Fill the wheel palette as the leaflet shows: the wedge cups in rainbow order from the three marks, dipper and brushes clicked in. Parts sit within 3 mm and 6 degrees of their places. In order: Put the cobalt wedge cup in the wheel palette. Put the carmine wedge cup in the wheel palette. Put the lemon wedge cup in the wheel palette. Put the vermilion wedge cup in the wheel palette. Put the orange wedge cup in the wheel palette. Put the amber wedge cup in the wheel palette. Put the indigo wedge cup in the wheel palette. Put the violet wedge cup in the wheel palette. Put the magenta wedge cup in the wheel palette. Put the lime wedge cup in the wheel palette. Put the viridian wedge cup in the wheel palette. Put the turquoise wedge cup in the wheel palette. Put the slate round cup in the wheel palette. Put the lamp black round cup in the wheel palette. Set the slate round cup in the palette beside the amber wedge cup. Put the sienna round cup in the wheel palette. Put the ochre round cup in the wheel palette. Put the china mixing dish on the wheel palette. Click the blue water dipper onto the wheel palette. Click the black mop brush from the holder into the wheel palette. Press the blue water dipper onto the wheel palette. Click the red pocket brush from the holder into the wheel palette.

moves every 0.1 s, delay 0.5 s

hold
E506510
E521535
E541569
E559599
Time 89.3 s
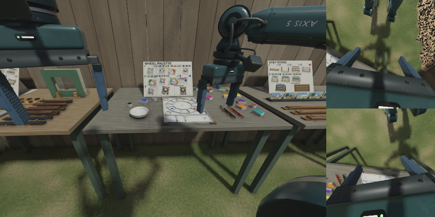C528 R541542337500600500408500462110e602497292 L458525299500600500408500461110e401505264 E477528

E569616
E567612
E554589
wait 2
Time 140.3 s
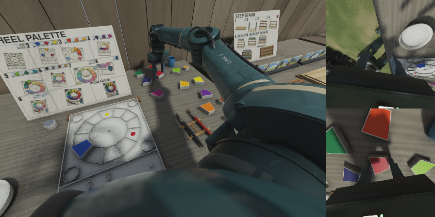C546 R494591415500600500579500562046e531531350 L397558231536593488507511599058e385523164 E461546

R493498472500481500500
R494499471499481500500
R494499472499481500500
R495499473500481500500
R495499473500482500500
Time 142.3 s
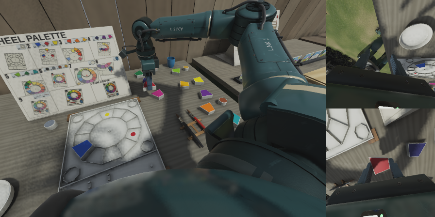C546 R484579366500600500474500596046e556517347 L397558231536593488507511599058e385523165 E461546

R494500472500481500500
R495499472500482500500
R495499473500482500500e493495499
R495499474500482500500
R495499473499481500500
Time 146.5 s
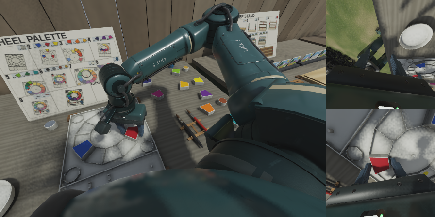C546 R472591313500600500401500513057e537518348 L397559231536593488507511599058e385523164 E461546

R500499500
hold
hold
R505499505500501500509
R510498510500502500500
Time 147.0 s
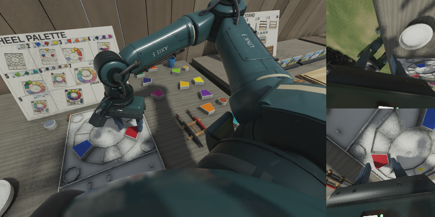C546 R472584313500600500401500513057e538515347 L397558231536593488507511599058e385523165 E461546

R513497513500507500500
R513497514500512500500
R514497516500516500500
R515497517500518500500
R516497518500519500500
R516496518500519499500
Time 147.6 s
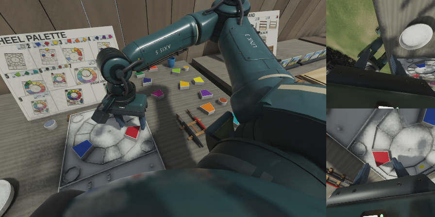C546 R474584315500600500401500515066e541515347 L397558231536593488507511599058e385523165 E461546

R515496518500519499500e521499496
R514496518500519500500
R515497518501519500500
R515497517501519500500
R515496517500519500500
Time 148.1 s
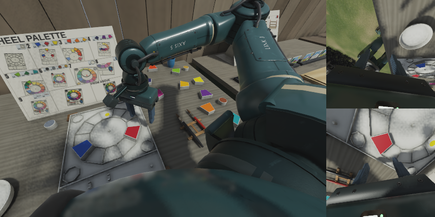C546 R483582324500600500411500545066e555517347 L397558231536593488507511599058e385523164 E461546

R515496518500519500500
R516497518500519500500
R517497519500519499500
R517497519500519499500
R517498518500519500500
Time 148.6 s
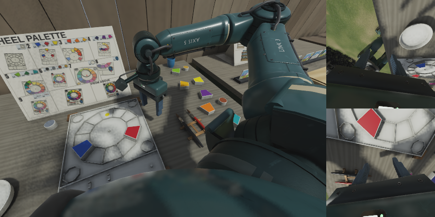C546 R490580333500600500429500570066e564518345 L397558231536593488507511599058e385523164 E461546

R516498518500519500500
R516498518500519500500e514503493
R516498518501518500500
R516498518501518500500
R517499518500519499500
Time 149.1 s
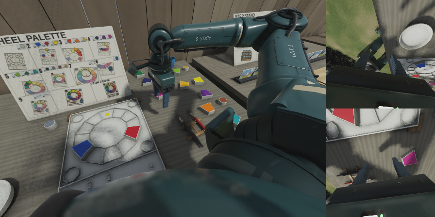C546 R499578342500600500458500591066e574521342 L397558231536593488507511599058e385523164 E461546

R517499519500520499500
R516499518500519500500
R516499518500519500500
R516501517500519500500
R516502517500519500500
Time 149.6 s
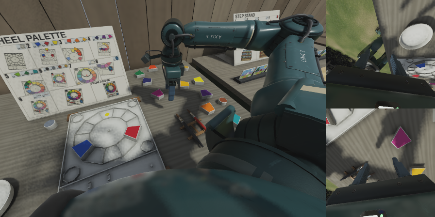C546 R507577352500600500490500600066e581524338 L397558231536593488507511599058e385523165 E461546

R516502518500519500500
R515502518500518500500
R515502518500518499500
R516502518501519499500
R516502518501519500500
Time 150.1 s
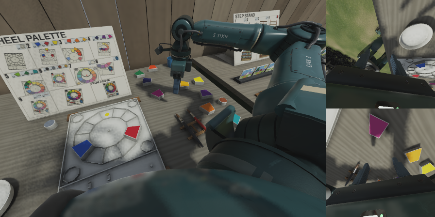C546 R516577361500600500526500597066e586527335 L397558231536593488507511599058e385523164 E461546

R516503518500519500500
R516504518500519500500
R516504517500519500500
R516503517500519500500
R515502517500519500500e501497499
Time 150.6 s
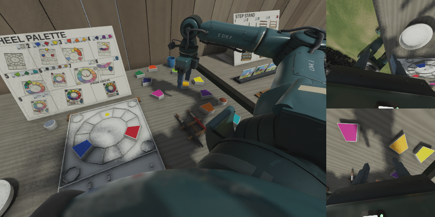C546 R524578371500600500557500582066e589529334 L397558231536593488507511599058e385523164 E461546

R515502517501518500500
R515502518501518500500
R516504518500518499500
R516503518500517499500
R517503519500512500500
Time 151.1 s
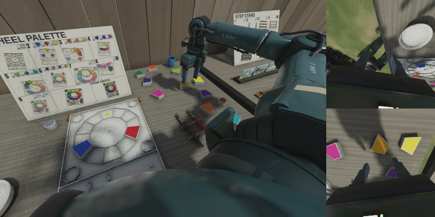C546 R533580380500600499582501557066e591531333 L397558231536593488507511599058e385523165 E461546

R517504520501506500500
R516504519501502500500
R513503515
R508501509500500500500
hold
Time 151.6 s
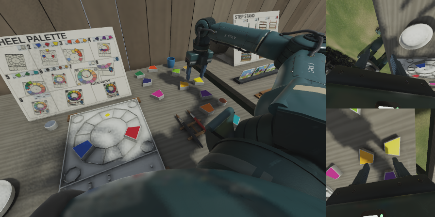C546 R541582389500600500596500527066e590531333 L397559231536593488507511599058e385524164 E461546

hold
hold
R500504500
R500508500
R500512499
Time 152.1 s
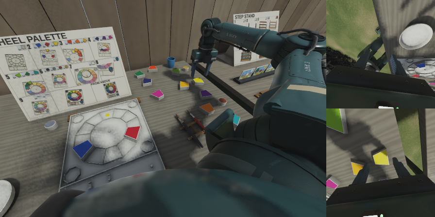C546 R548584398500600500598500521066e589531334 L397559231536593488507511599058e385523164 E461546

R500514499
R501515500
R501514500500501500500
R500512500
R500509500
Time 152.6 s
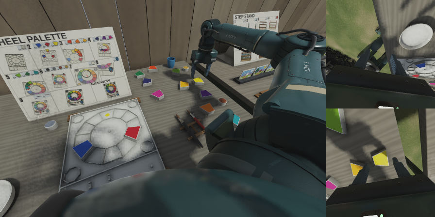C546 R549585398500600500598500521066e588531334 L397559231536593488507511599058e385523164 E461546

R500505500
hold
hold
hold
R500500500500500500497
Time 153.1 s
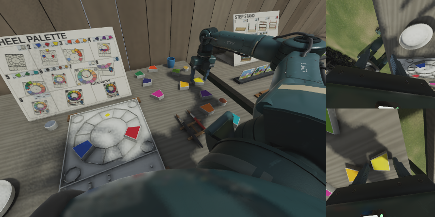C546 R549592398500600500598500521066e589533334 L397559231536593488507511599058e385523164 E461546

hold
R500500500500500500497
R500500500500500500497
hold
R500500500500500500497
hold
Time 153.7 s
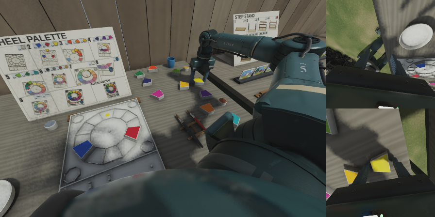C546 R549594398500600500598500521063e589533334 L397559231536593488507511599058e385523164 E461546

R500500500500500500497
hold
R500500500500500500497
hold
R500500500500500500497
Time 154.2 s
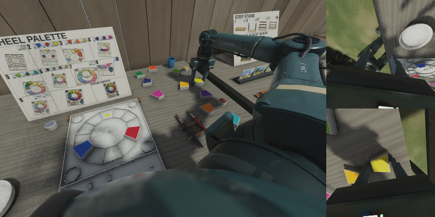C546 R549594398500600500598500521057e589533334 L397559231536593488507511599058e385523164 E461546

hold
R500500500500500500497
hold
R500500500500500500497
hold
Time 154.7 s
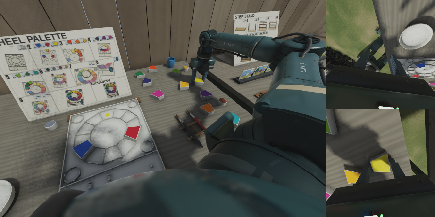C546 R549594398500600500598500521048e589533334 L397559231536593488507511599058e385523164 E461546

hold
hold
R500500500500500500497
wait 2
R500492500
R500482499
R496474497500499500500
R490471493500497500500
R479478487500491500500e498492500
R469488481500485500500
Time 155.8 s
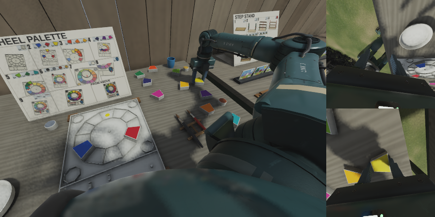C546 R549593398500600500598500521046e589533334 L397559231536593488507511599058e385523164 E461546

R463496479500482500500
R461499478500481500500
R462500479500481500500
R461499478499481500500
R462498478499481500500
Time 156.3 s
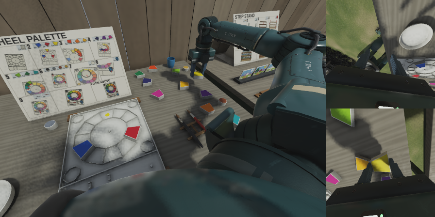C546 R543581394500600500596500529046e589530334 L397558231536593488507511599058e385523164 E461546

R463498479500482500500e484489508
R463498479500481501500
R462499479500481501500
R463500479500481500500
R463499479500482500500
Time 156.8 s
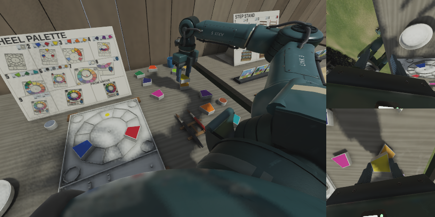C546 R522581382501600500580500560046e584527337 L397558231536593488507511599058e385523164 E461546

R463499478499482500500e474490508
R463500478499481500500
R463499479500481500500
R464498479500482501500
R464498479500482501500
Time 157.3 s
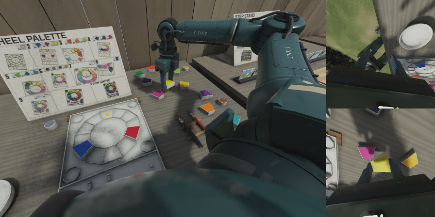C546 R503580371501600501555499583046e573523342 L397558231536593488507511599058e385523164 E461546

R462499479500481500500e467492504
R462499478500481500500
R462499478500481500500
R463500478500481501500
R463500479500482501500
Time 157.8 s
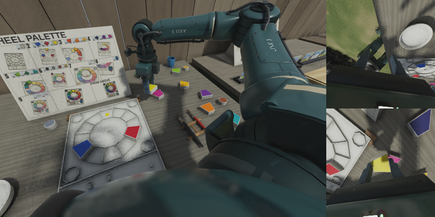C546 R483579360500600500524500597046e558518346 L397558231536593488507511599058e385523164 E461546

R462500480500482500500
R461500481500482500500e461498494
R463501481500484500500
R465505481500487500500
R474514486500493501500
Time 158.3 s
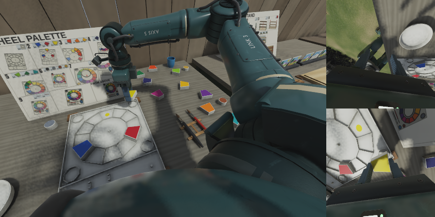C546 R463579348500600500489500599046e540516347 L397558231536593488507511599058e385523164 E461546

R485523493500498501500
R495524497
R499519499
R500510500
hold
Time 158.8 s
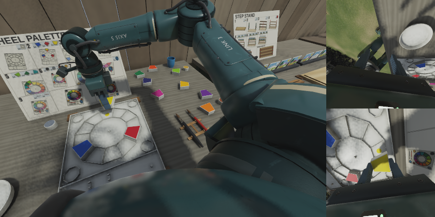C546 R443582338501600500462500592046e517517344 L398558231536593488507511599058e385523165 E461546

hold
hold
R499500500
R498501500
R499502499
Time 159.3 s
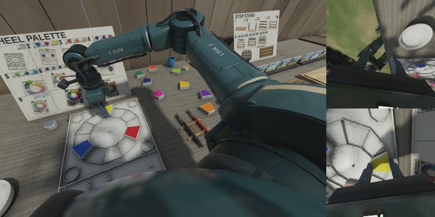C546 R442590337500600500462500592046e515521344 L397558231536593488507511599058e385523164 E461546

R500502499
R500503500
R500503500
R500503500
R500503500
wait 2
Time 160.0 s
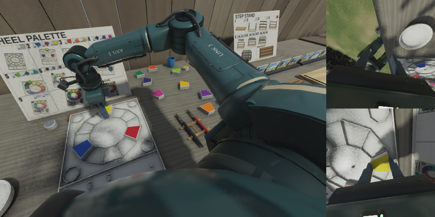C546 R441590337500600500462500592046e515521344 L397558231536593488507511599058e385523164 E461546

hold
R500500500500499500511
hold
hold
hold
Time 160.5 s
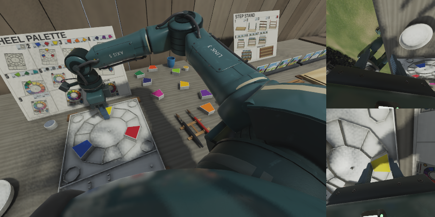C546 R441592337500600500462500592046e515522344 L397558231536593488507511599058e385523164 E461546

R500499500
R499496500
R499493500
R499490500
R500488500
R501486500
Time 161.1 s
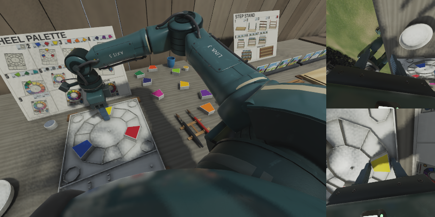C546 R441592337500600500461500592057e515522344 L397558231536593488507511599058e385523164 E461546

R501488500
R500493500
hold
hold
R506499505500500500521
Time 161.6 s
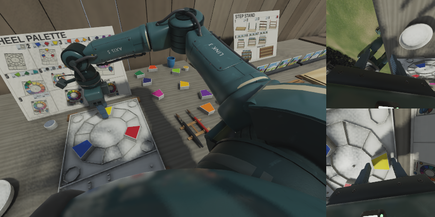C546 R441588337500600500461500592057e515520344 L397558231536593488507511599058e385523164 E461546

R513497510e513495503
R521495516501496500500
R525494519503491500500
R530492525504486500500
R533490529505484500500
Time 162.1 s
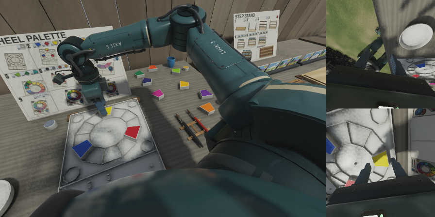C546 R441585337500600500461500592057e515519344 L397558231536593488507511599058e385523164 E461546

R534491532506483499500
R532493533506482499500
R530494535506482499500
R527495537506483498500e526500500
R526496538506483497500
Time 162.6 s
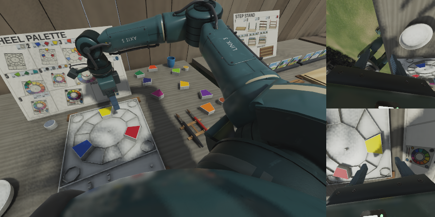C546 R452582345499600504450496587078e527517346 L397558231536593488507511599058e385523164 E461546

R524496539506483497500
R522497541506483498500
R520498543506483497500
R520498544507483497500
R519498544507483496500
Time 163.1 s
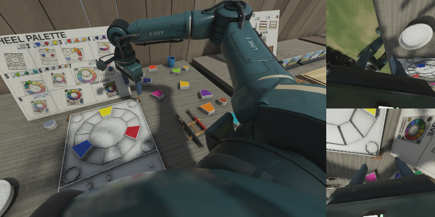C546 R468578363498599514426489566078e544517348 L397558231536593488507511599058e385523164 E461546

R519498544507483496500e506501499
R516500543506483496500
R514502545507483495500
R511506546507483495500
R506509546507483495500
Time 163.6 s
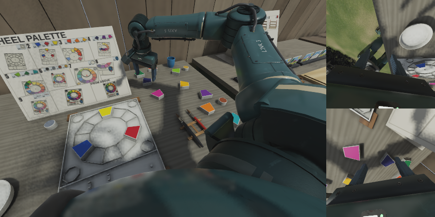C546 R480577385497597524409487539078e553520348 L397558231536593488507511599058e385523164 E461546

R500511543506485495500
R493513536505487495500
R488513529504491496500
R489511521503495498500
R492508515
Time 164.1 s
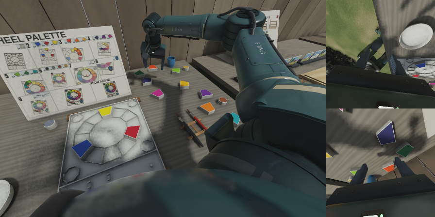C546 R488577409496594534401493507078e553522348 L397558231536593488507511599058e385523165 E461546

R495504508
R497502502
hold
hold
R500503500
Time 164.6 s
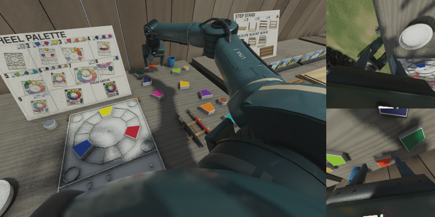C546 R485584427495592540401500487078e538528350 L397558231536593488507511599058e385523165 E461546

R500505501
R500509501
R499512502
R498513502
R498512502
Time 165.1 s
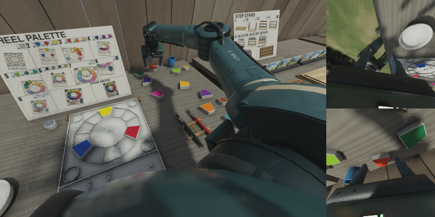C546 R484584428495591540401500487078e537529350 L397558231536593488507511599058e385523165 E461546

R499510501
R499507501
hold
hold
hold
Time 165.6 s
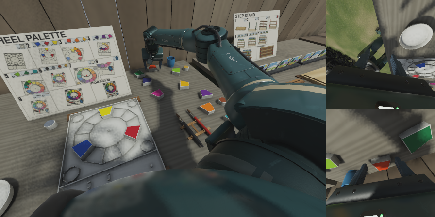C546 R484590429495591540401500487078e535532350 L397558231536593488507511599058e385523165 E461546

R500500500500500500497
hold
R500500500500500500497
hold
R500500500500500500497
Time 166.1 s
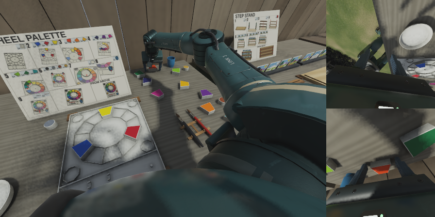C546 R483592430495591540401500487078e534533350 L397558231536593488507511599058e385523165 E461546

hold
R500500500500500500497
hold
R500500500500500500497
hold
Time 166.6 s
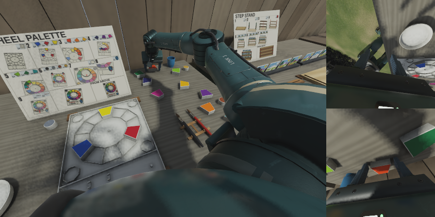C546 R483592430495591540401500487070e534533350 L397558231536593488507511599058e385523165 E461546

R500500500500500500497
hold
R500500500500500500497
hold
R500500500500500500497
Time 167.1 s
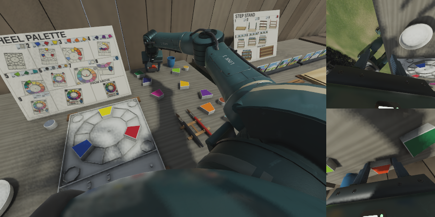C546 R483592430495591540401500487064e534533350 L397558231536593488507511599058e385523165 E461546

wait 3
R503500497
R506500492
R510500487
R512500484
R514500481
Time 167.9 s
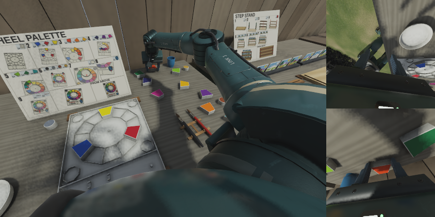C546 R483592430495591540401500487057e534533350 L397558231536593488507511599058e385523165 E461546

R515500479e529490497
R515500478
R514500479
R513500482
R510500486
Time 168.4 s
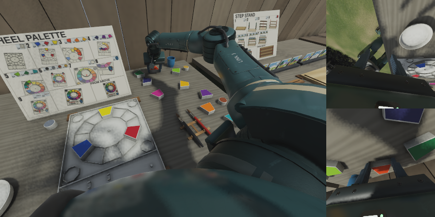C546 R487592425495591541401500487057e543531350 L397558231536593488507511599058e385523165 E461546

R508500489
R506500491
R503499494
hold
hold
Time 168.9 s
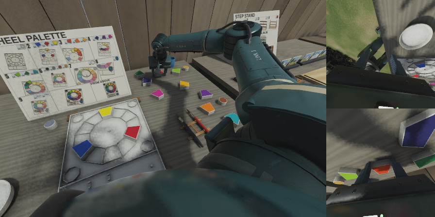C546 R494593414495591541401500487057e557528348 L397558231536593488507511599058e385523165 E461546

hold
R500501500
hold
R500501500
hold
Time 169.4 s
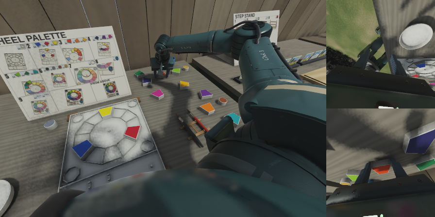C546 R497592410495591540401500487057e562527347 L397558231536593488507511599058e385523164 E461546

hold
R500501500500500500511
hold
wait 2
R500495500
R500487500
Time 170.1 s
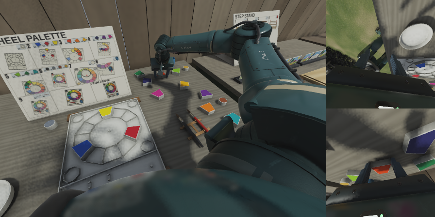C546 R497593410495591540401500487058e561528347 L397558231536593488507511599058e385523165 E461546

R500483500499502501500
R500487500498507503500
R501492500496511504500
R500494499495514505500
R500495499495517506500
R500496500494518506500
